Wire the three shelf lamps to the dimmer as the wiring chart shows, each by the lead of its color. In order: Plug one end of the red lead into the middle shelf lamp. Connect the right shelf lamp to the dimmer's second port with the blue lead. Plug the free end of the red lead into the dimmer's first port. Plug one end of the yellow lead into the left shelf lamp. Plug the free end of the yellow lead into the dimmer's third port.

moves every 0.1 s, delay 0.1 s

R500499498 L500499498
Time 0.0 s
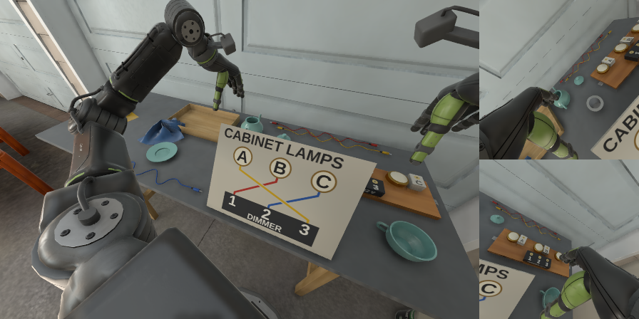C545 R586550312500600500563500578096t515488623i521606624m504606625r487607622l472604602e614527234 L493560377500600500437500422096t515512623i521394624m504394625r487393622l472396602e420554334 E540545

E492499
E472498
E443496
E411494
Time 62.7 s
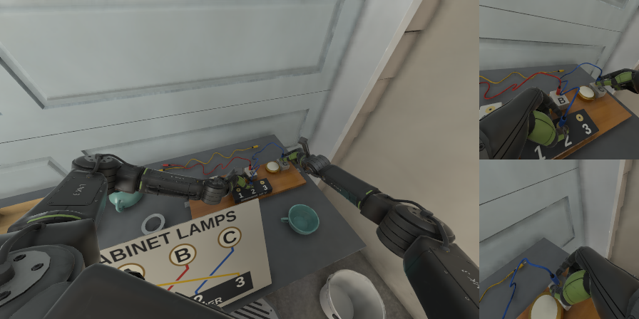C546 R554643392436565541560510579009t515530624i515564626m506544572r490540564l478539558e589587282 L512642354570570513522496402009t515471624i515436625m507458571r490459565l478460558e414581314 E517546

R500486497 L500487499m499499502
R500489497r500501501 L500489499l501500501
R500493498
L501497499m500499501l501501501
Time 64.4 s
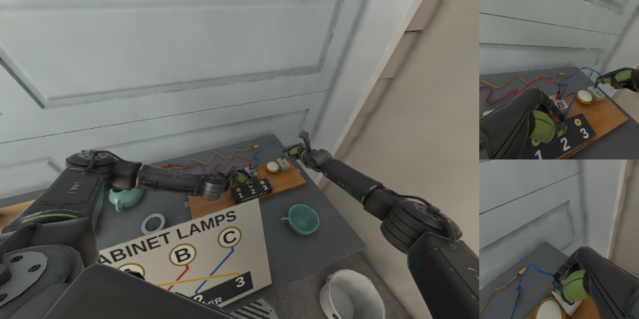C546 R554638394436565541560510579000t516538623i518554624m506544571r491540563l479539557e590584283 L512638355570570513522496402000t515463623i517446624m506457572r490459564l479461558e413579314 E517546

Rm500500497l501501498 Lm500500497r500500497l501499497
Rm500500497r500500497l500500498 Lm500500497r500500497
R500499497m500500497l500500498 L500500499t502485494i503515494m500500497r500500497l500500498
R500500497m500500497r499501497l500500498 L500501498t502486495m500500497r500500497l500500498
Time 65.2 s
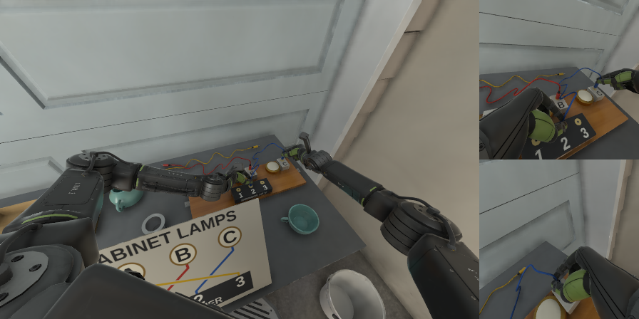C546 R554639393436564541560509579000t516538623i519554624m506545563r490541557l479541552e590585283 L512639355571570514522497402000t515462624i517447625m506456565r490459557l479459552e413580314 E517546

R501512498 L499514498i502512496m500499498r499499499l500499499
R500514498 L498516499t501487496
R501515497r500501499 L499513499
R502512497 L499511499t499488496i501510496r500499499
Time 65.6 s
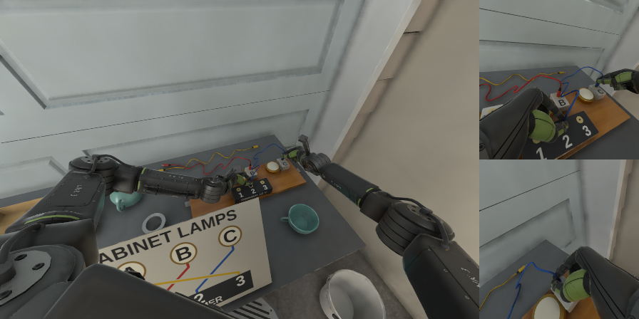C546 R554641394435564542560509580000t518541622i519551623m506545563r490542556l478541551e588586284 L512641356571569514521497402000t518463624i517448625m506455563r490458556l478458551e413582314 E517546

Lt498492498i500505498r500499500
R506510496 Lm500500501r500500501l501501501
Lm500500502
L499510498
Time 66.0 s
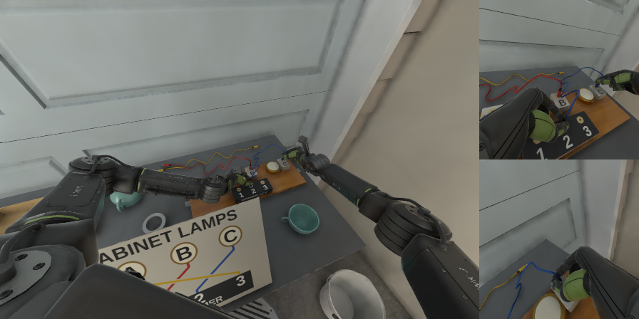C546 R554641394435564542560509580000t519541622i519550623m506545563r490543556l478541551e588587284 L512641356571569514521497402000t518464625i517448625m506455564r490458557l479459552e413582314 E517546

hold
L500510498t497492498
R505510497 Li500504499
R505511497 L500507498t497493498r500500501l500500501e501499501
R505513497 L500504498i500503499m500500501e502497502
R505514497 L500502499t497494498r500500501
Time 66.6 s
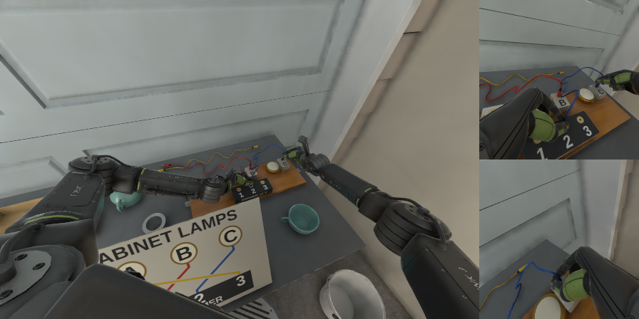C546 R554642394435564542560509580000t519541622i519550623m506545563r490543556l478541551e587587284 L512641356571569514521497402000t518464625i517447625m506455565r490458558l478459552e413581314 E517546

R504516497 L501499499t497495499i500502500m500501502r500500502l501501502
R504515497 L500497498t497496499i500501500m500501503r500501502
R504514496 L500495498m500501503r500501503l500501502
Lm500500503l500500502
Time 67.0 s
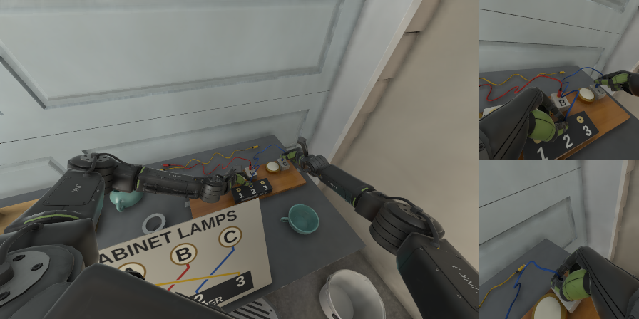C546 R553645394435564541560509580000t522542622i519549623m506545563r490543556l478541551e585587284 L511641355570570513522496402000t515463624i516446626m506456568r490459560l479460554e413580313 E517546

Ri500492496 Lt500498500m500500503r500500502l500500502
Rt495511496 Lt501499500r500500502
Rt493496502i497506502m500499511r500498510l501498508 L502498499m500500502l501501502
Rt494498501i499504502m500499508r500498507l501498506 Lm500500501l500500501
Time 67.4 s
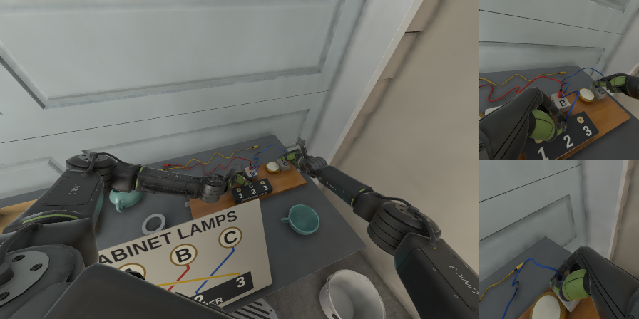C546 R553646394435564541560509580000t521541623i518551623m506544563r490542556l478541551e585588284 L511640354570570513522496402000t514461624i516447625m506457571r490459563l479460557e413580313 E517546

R504501496t497499500m500501503r500500503l500500503 L501498498t500499500i500501500m500500499l500500499
R501498497t501501499i501500499m500500498r500500498l500500498 Lt500501500i500499500m500500499r500500499
R499496498t501499499i500502499m500500497r500500498l500500498 L499499497t500504500i500497500
R498494498t501497499i500504499r500500498 L499499497t500506500i499495500
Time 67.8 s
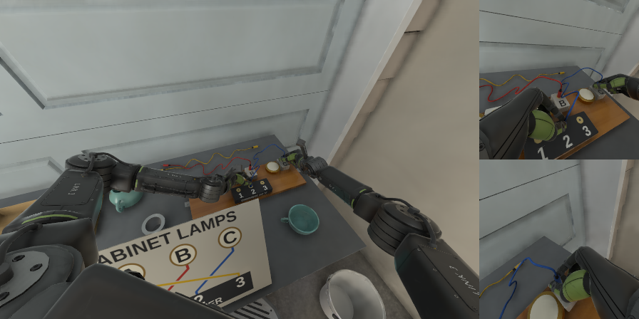C546 R553646393436565541560510579000t519536624i517555625m506544569r490541561l479540556e585588284 L511640354570570513522496402000t514462624i516446626m506457571r490459563l478460556e412580313 E517546

R498492497t498487500i498515501m500500502r500500501l500500501 L498498497t501511500i499487500m500500502r500500501l500500502
R501492496t497487500m500500502r500500502 L497496498r500500502
R505490494t497491501m500500502r500499503l500500504 L494494498m500500502r500500502
R508487491m500500502r500499503l501499503 L492491497m500500502r500500502l501500501
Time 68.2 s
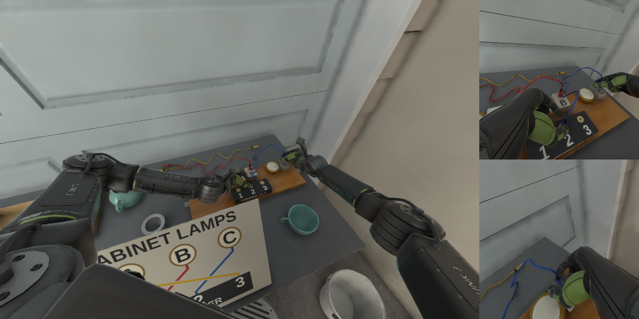C546 R553644393436565541560510579018t517524624i516569625m506544570r490541562l478540556e588587283 L509639354570570513522496402012t515473624i516434625m506457573r490459564l478460558e410579312 E517546

R512481488m500500502r500500502l500500502 L488486497l501500501
R515475487t499500500m500500502r500500502l500500501 L485481497
R516469486m500500502 L481474496l500500501e481479493
R514465485499500499500m500500502 L478470496500500502500t500498500i500501500
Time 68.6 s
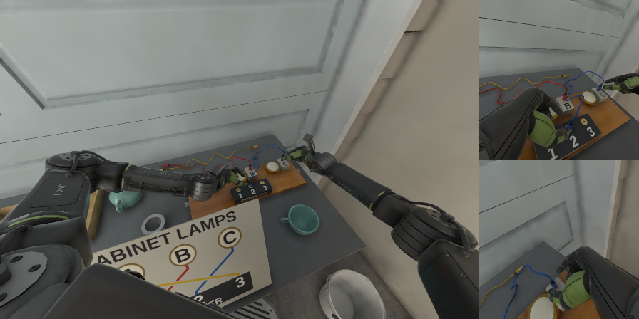C546 R559635389436565541561510579020t515522624i515571625m506544572r490540565l478539559e599583278 L503633353570570513522496402014t515474624i515433625m506457574r490459565l479461559e403573309 E517546

R513467486498500498500m500500502 L475472498499500507500t500499500
R513473487497500497500 L472476502498500511500
R511479487496500495500 L470482505498500515500
R509483486495500494500 L470487505498501518500t500499500i500501500
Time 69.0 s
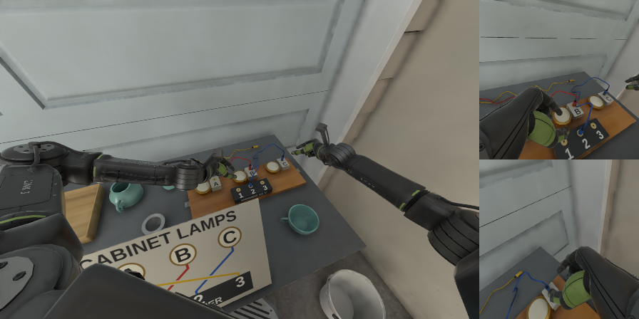C546 R565622384439569540562510578020t515522624i515571625m506544574r490540566l478539559e608576274 L492622353561578512523497403013t515473624i516434625m506457574r490459565l479461559e396563305 E517546

R509485486495500494500 L470490506497501519500t500494499i500506499m500500499l500500499
R510485486495500494500 L469491506497500519500t500499500i500501500m499500500l500501500e496483498
R510484487495500494500 L468494508498500520500m500500501e499486500
R509485488495500494500 L468498511498500520500i499498500m500500501r500500501e501490502
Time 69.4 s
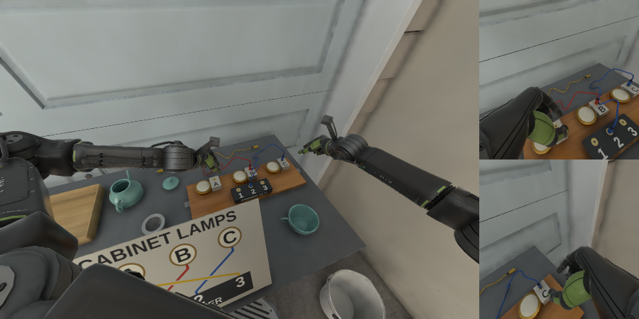C546 R569616378446577534563510577020t515522624i515571625m506544574r490540566l478539559e612570272 L477618356538592508522500403008t515470624i516436625m506457574r490459565l478461559e393556303 E517546

R509487490496500494500 L467503516497500519500e503492504
R509489491496500494500 L466506520498500519500
R509489492495500494500 L465507521498500520500
R508488493495500494500 L466507520498500520500
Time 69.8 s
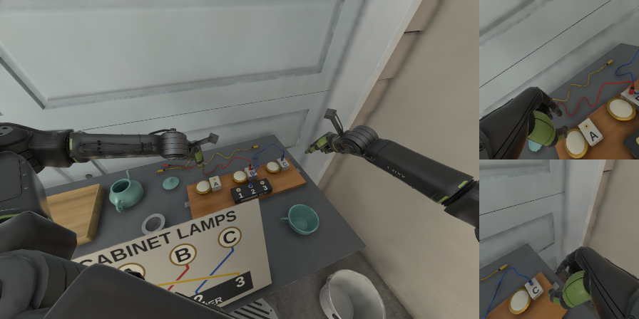C546 R574612374454584529564509576020t515522624i515571625m506544574r490540566l478539559e614565271 L461621363510599505522502402010t515471624i515435625m506457575r490459566l478461560e394554305 E517546

R508488493496500494500 L466507520498500519500
R509488492496500495500 L466508520498500519500
R509488492496501495500 L467509520498500519500
R509488493495501494500 L466509520498500520500e513499513
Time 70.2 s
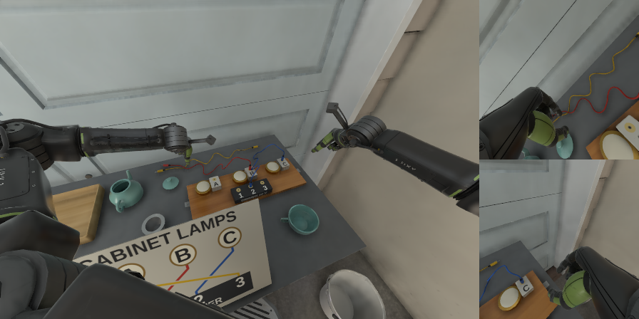C546 R577607371461589524565508576020t515522624i515571625m506544574r490540566l478539559e615560271 L445625372481598500521504402010t515471624i515435625m506457575r490459566l478462560e398554308 E517546

R508489493495500494500 L467510520498500519500e515500513
R507489493496500495500 L467512521498500519500e517503514
R507490493496500495500 L467518521498500519500e520508515
R506491494496500495500 L467522521499500519500
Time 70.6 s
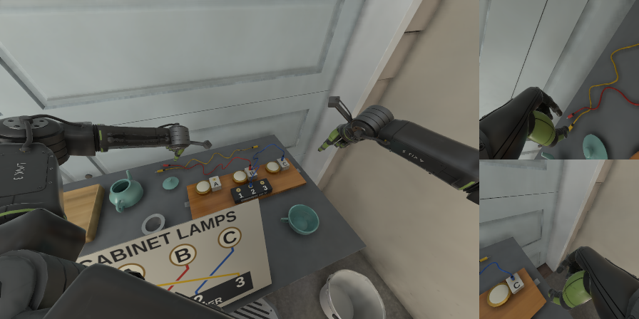C546 R581603368469593518566508575020t515522624i515571625m506544574r490540566l478539559e615556271 L429630382454589496519506402010t515471624i515435625m506457575r490459566l478462560e405555313 E517546

R505492495497500496500 L467527520499500519500
R504494495497500496500 L468532518498500518500
R503494496498500497500 L474532515499500515500
R502495497498500498500 L481528512500501511500
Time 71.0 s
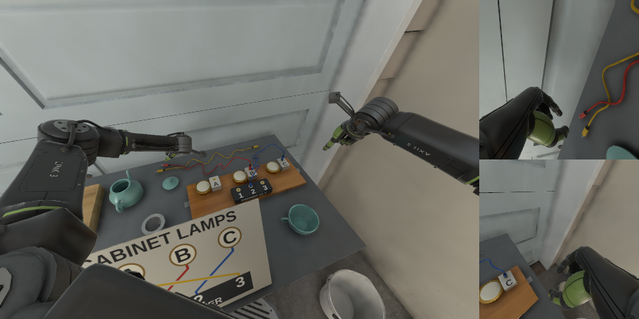C546 R583600366475596514567507574020t515522624i515571625m506544574r490540566l478539559e614553272 L413642390432573493518507402010t515471624i515435625m506457575r490459566l478462560e415564319 E517546

R501497497 L489521506500501506500
R501498497500500499500 L496513501
L500505499501500501500
hold
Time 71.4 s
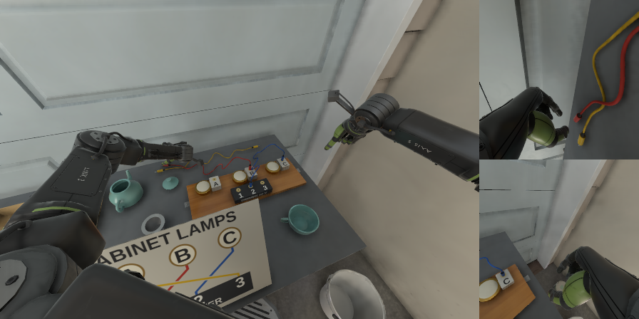C546 R584599366477596513567507574020t515522624i515571625m506544574r490540566l478539559e614553272 L409650393426567493517508402010t515471624i515435625m506457575r490459566l478462560e419570320 E517546

L501499498
hold
hold
hold
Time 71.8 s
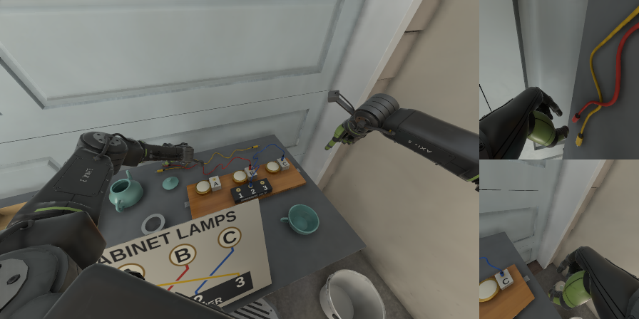C546 R584599366477596513567506574020t515522624i515571625m506544574r490540566l478539559e614553272 L409651393426567493517509402010t515471624i515435625m506457575r490459566l478462560e420570320 E517546

R500499499
hold
L500498499
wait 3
L501504498e507502502
R501499499 L501510498
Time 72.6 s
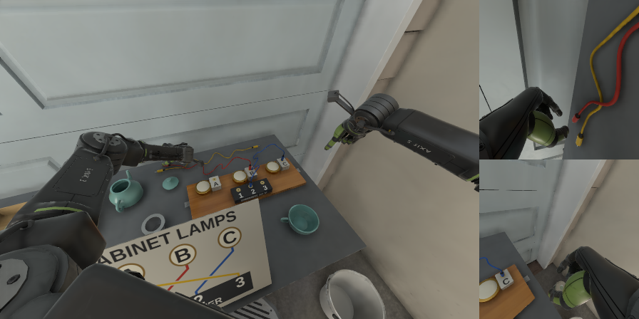C546 R584599366477596513567506574020t515522624i515571625m506544574r490540566l478539559e614553272 L409652393426567493517509402010t515471624i515435625m506457575r490459566l478462560e420570320 E517546

L501515499
L500517499
L500513499
L501507498
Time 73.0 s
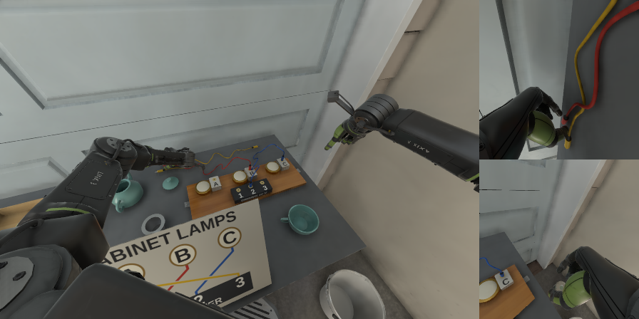C546 R584600366477596513567507574020t515522624i515571625m506544574r490540566l478539559e614553272 L409658393426566493517509402011t513471624i515435625m506457575r490459566l478462560e424575320 E517546

L501503498
hold
L499502498t505501500
Lt506501501
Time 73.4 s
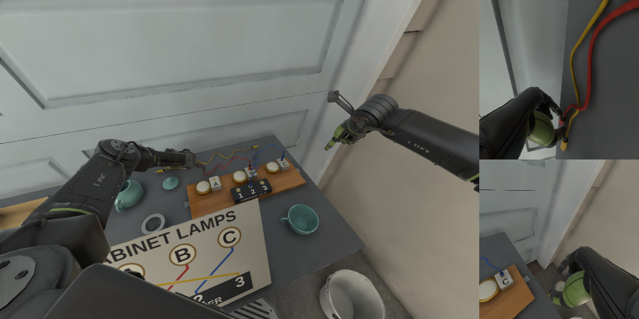C546 R584600366477596513567506574020t515522624i515571625m506544574r490540566l478539559e614553272 L409659393426566493517509402010t511471624i515435625m506457575r490459566l478462560e424576321 E517546

Lt507501501
Lt508501501
R499499499
Lt505496501i500504501
Lt504495500i500504500
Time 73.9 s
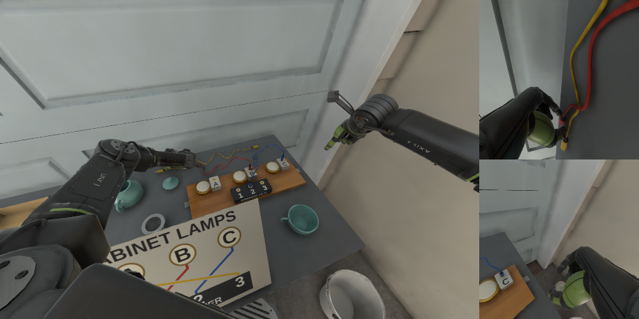C546 R584600366477596513567507574020t515522624i515571625m506544574r490540566l478539559e614553273 L409659393425566493517509402010t512471624i515435625m506457575r490459566l478462560e424576321 E517546

Lt504495500i501506500
Lt504493500i501507500
hold
L499503498t503494500i501508499
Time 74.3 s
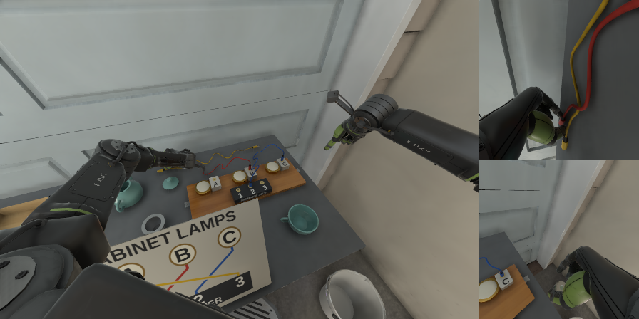C546 R583600366477596513567507574020t515522624i515571625m506544574r490540566l478539559e614553273 L409659393425566493517509402003t512466625i515440627m506457575r490459566l478462560e424576321 E517546

Lt503498500
Lt504494498i502509497m500500499r500500499l501499499
Lt504489496i502513495m500500497r500500497l501499498
Lt504486495i503516494l501500497
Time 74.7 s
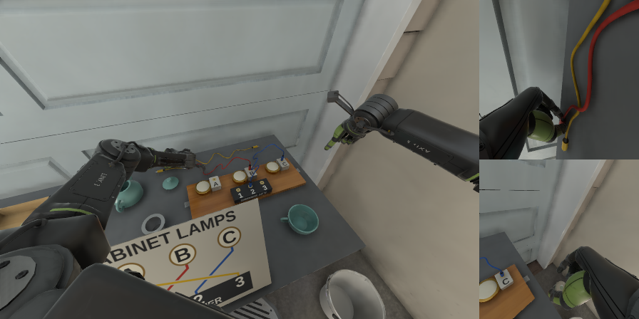C546 R583600366477596513567507574020t515522624i515571625m506544574r490540566l478539559e614553273 L409659394425566494517509402000t512465625i516442626m506457574r490459566l479461559e424576321 E517546

Lm500500497r500500497l501500497
L500504496t503489497m500500497r500500497
L500505496m500500497r500500497l500500498
L500506496
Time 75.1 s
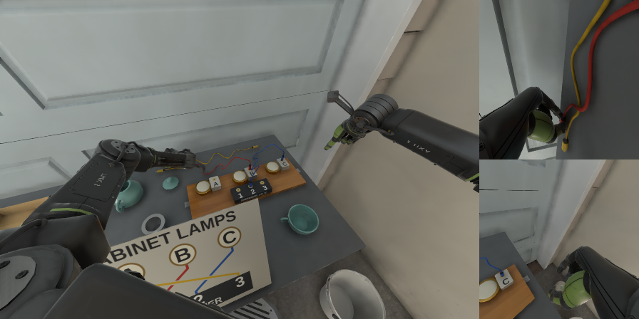C546 R583600366477596513567507574020t515522624i515571625m506544574r490540566l478539559e614553273 L409659394425566494517510402000t513463624i516442626m506456570r490459562l479461556e425576321 E517546

L500507496m500500497r500500497l500500498
hold
R501499498 L500505496m500500497r500499497l500499498
R506497494498501498500 L500501497
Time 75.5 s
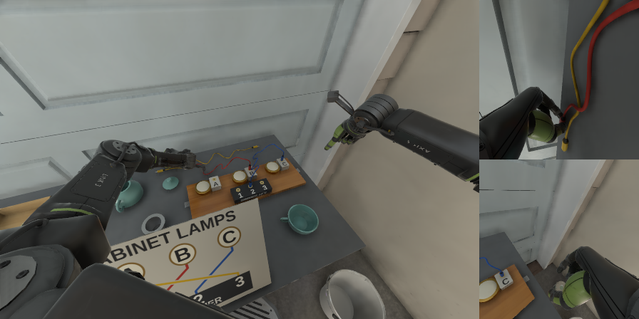C546 R584600366477596513567506574020t515522624i515571625m506544574r490540566l478539559e614553273 L409659394425566494517510402000t512463624i516442626m506456567r490460559l479461553e425576321 E517546

R513494488496501495500t500501500 L500495496m500500497l500499499
R521489481495500493500 L501485496r499499499l500499499
R529487475493500491500t500502500i500499500 L503475495500500498500i502514495m500499498
R535487472492501490500t500506499i500494499m500500499r500501499l501500499 L510470491500500495500t501492498i501510497r500499499l500499499e484475499
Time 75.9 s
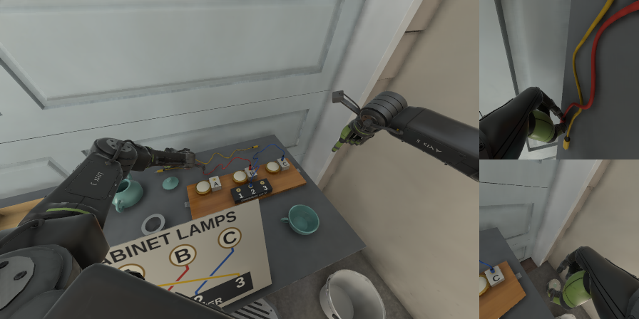C546 R592597360485599507568505573019t515523624i515571625m506544574r490540566l478539559e618549267 L410655392426567494516509402000t513464624i516443626m506456564r490458557l478459552e421571320 E517546

R536487472492501489500t500501500i500499500m499500500r500501500l501500500 L516469487501500492500t501494498i501508497r500499500
R537487472492501489500t500499500r500500501 L522471484501500489500t501492498i501510497m500500501l500500501
R536487472491501489500i500501500m500500501 L527473482501500487500t501490497
R536487472491501489500t500499500 L529474480502500486500t502489496i502511496
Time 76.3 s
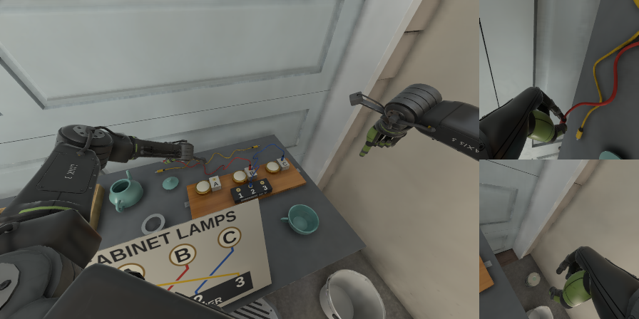C546 R608592348501600495570503572016t515525624i516569625m506544574r490540566l479539559e623545261 L418643387436576495517508402001t513465625i516443626m506455564r490457557l478459552e411561317 E517546

R537487472491500489500t500501500 L530474479502500486500t501488496i502513495m500500499r500500499l501500499
R538487471491501489500t500506499i500495499m500500499r500500499l500500499 L530478477501500485500t502487496i503514495e485486491
R539485471492501489500t500501500i499501500m500500499r499500500l499500500 L532482476501501484500i502513495
R538486470492501489500t500505499i500496499r500500499l500500499 L533487476502501483500
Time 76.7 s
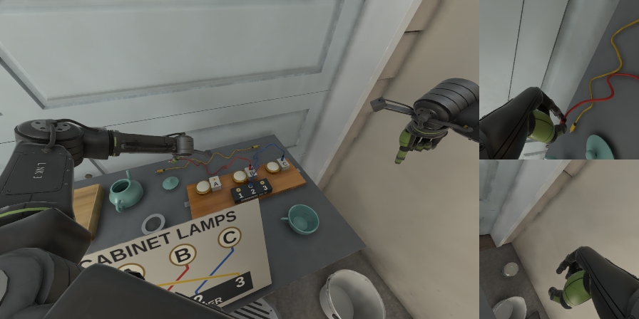C546 R625586336517597482571500570012t515528624i516567625m506543574r490540566l479539559e627541253 L431634379454589498518507402000t513465624i517444626m506455563r490457556l478459551e403555312 E517546

R537486470491501489500t500499501i500502501m500500501r500500501l500500501 L534490477502500482500
R536486472491501489500t500505499i500496499m500500499r500500499l501500500 L535493477502500481500
R535486473492501489500t500498501i500502501m500500501r500500501l500500501 L535493478502500481500
R534487473492501489500i500500501 L534493478502501481500t501489497i502510497l500499500e493499494
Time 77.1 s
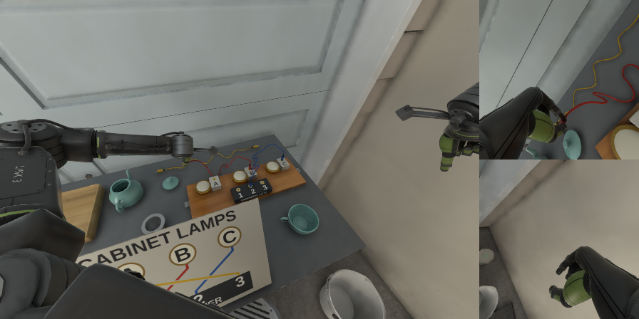C546 R641580324532590470572498570010t515530624i515566624m506543573r490540566l479539559e630540245 L447630369479598502519506402000t513465624i516444626m506455563r490457556l479459551e398556309 E517546

R530488476493500490500 L534493478502501481500t501493498i501507498e494498495
R521492482495500493500t500498500 L531494480502500482500i501506498m500500501r500500501l500500501
R512495489497500496500 L527495483502500484500i501507498m500500502r500500502l501501502
R505496495498500498500 L520496487501501488500m500501503
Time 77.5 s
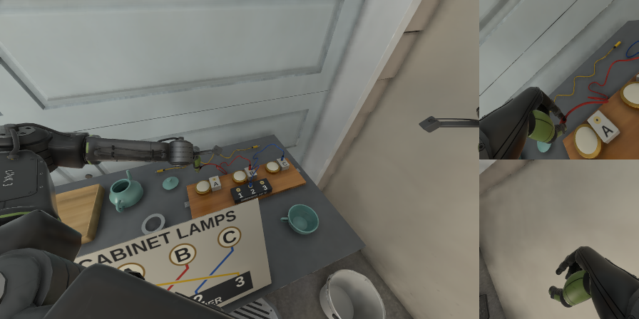C546 R653576315542582462571495570014t515527625i516567626m506543574r490540567l479539560e631539240 L463628361506600506520504402001t513465624i516443626m506455564r490457557l478458551e396557307 E517546

R501498499499500499500 L512498491500501493500r500501501
L505498496
L501499498500500499500
hold
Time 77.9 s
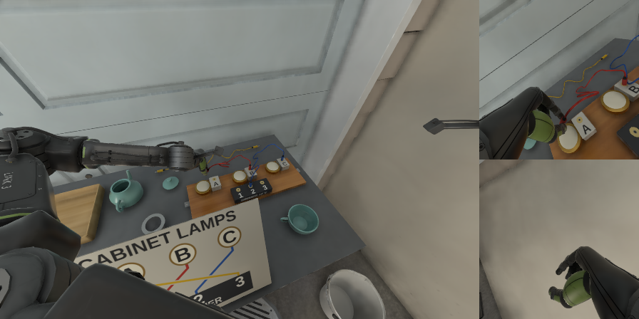C546 R654575314544581461571495570014t515526624i516567626m506543574r490540567l479539560e631539240 L468627358515599506519503402000t513465624i516443626m507456566r490458558l479459553e396557306 E517546

L499499499
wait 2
R499499499 L499499500
L498499500
hold
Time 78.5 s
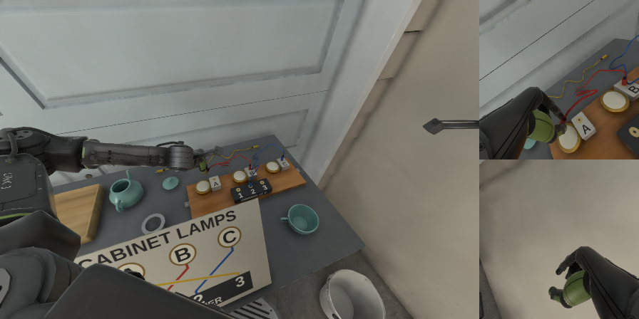C546 R654575314543581461571495570014t515526624i516567626m506543574r490540567l479539560e631539240 L468627358515599506519503402000t513465624i516443626m507456566r490458558l479459553e396557306 E517546

hold
R499499499 L504499497501500497500
L510499495501500493500
L518500492500500489500
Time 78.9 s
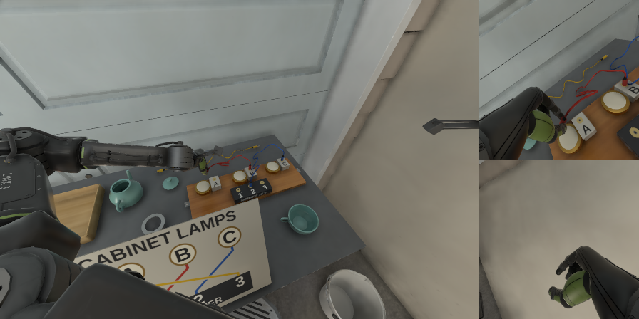C546 R654575314543581461571495570014t515526624i516567626m506543574r490540567l479539560e631539240 L469627358518598507519503402000t513465624i516443626m507456566r490458558l479459553e395558306 E517546

L524500490501500485500
L528500488501500482500
L530500486501500482500e503508502
L530501486501500481500
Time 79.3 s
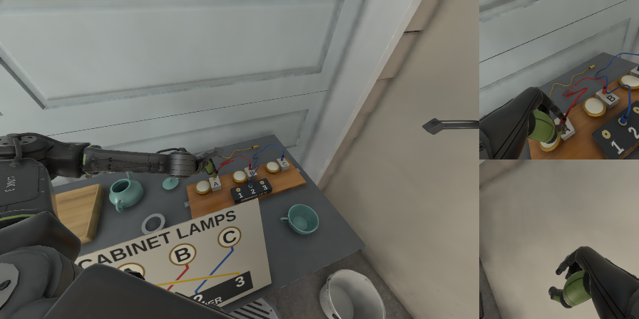C546 R654575314543581461571495570014t515526624i516567626m506543574r490540567l479539560e631539240 L481628354540592508520500402000t513465624i516443626m507456566r490458558l479459553e396561306 E517546

L530502487501501481500
L528504488501501482500t500493498i501509497r500500501l500500501
L525506491501500484500i501508497
L517512495501500488500
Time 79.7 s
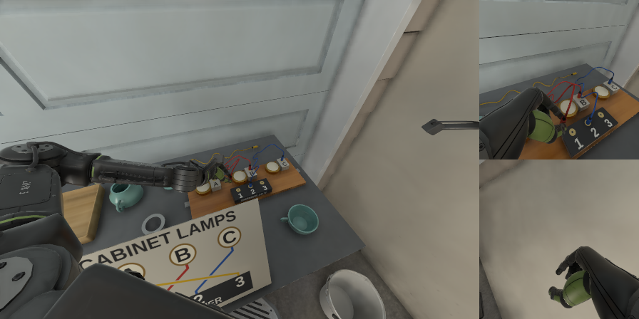C546 R654576314543581461571495570014t515526624i516567626m506543574r490540567l479539560e631540240 L495629349563578509518496402000t513465624i516443626m507456566r490458559l479459553e398569306 E517546

L509517498501500493500i501507498
L502519501500500497500i502508498e506511502
L499518502e505506503
L499512502
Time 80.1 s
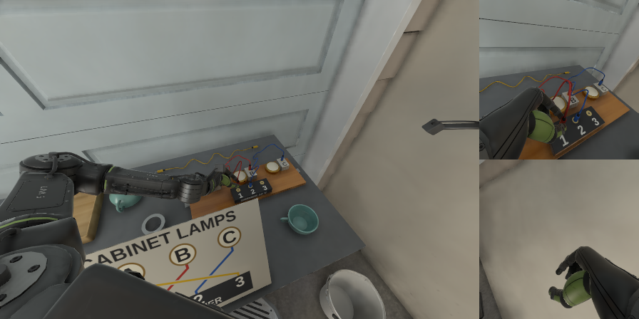C546 R654575314543581461571495570014t515526624i516567626m506543574r490540567l479539560e631539240 L498636349569572509518495402000t512465624i517443626m507456566r490458559l478459554e400574307 E517546

L499507500
L499503500
hold
hold
